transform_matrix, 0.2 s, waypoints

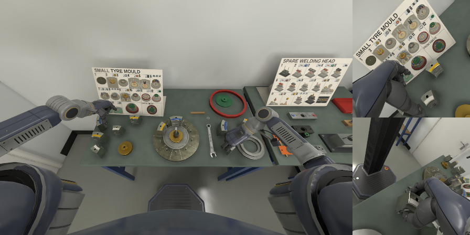R 347 -285 66, -1 0 -100, -39 92 0, 34, tips 15 22 124, 23 71 125, 6 71 125, -10 42 56, -22 42 51. L 473 341 172, 0 0 -100, -99 17 0, 63, tips 15 8 124, 15 -97 126, 6 -43 74, -10 -40 66, -21 -39 59. Base. Head 0 56. Camera 105 0 704, 56 0 -83, 0 -100 0
right matrix: -0.921 -0.389 -0.006 0.347 -0.389 0.921 0.002 -0.285 0.005 0.004 -1.000 0.066; gripper: 0.034; thumb: 0.015 0.022 0.124; index: 0.023 0.071 0.125; middle: 0.006 0.071 0.125; ring: -0.010 0.042 0.056; little: -0.022 0.042 0.051
left matrix: -0.172 -0.985 0.002 0.473 -0.985 0.172 -0.002 0.341 0.001 -0.003 -1.000 0.172; gripper: 0.063; thumb: 0.015 0.008 0.124; index: 0.015 -0.097 0.126; middle: 0.006 -0.043 0.074; ring: -0.010 -0.040 0.066; little: -0.021 -0.039 0.059
base: 0.000 0.000 0.000
head: 0.002 0.972

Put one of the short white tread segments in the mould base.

right matrix: -0.985 -0.172 -0.007 0.359 -0.172 0.985 0.003 -0.269 0.006 0.004 -1.000 0.077; gripper: 0.019; thumb: 0.021 0.064 0.106; index: 0.021 0.047 0.118; middle: 0.005 0.048 0.116; ring: -0.011 0.042 0.056; little: -0.021 0.042 0.051
left matrix: -0.172 -0.985 0.003 0.473 -0.985 0.172 -0.003 0.341 0.002 -0.003 -1.000 0.172; thumb: 0.014 0.008 0.124; index: 0.015 -0.101 0.125; middle: 0.006 -0.043 0.073; little: -0.021 -0.039 0.060
